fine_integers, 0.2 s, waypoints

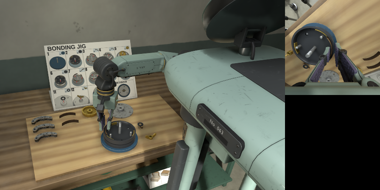R 515 231 80, 0 0 -100, 51 86 -1, 13. Base. Camera -271 462 726, 77 -37 -52, -39 -92 8
51485,23075,8008,-8349,-30269,89,1329,0,0,0

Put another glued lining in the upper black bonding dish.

51589,23171,7708,-8282,-30294,86,1328,-11,9,0
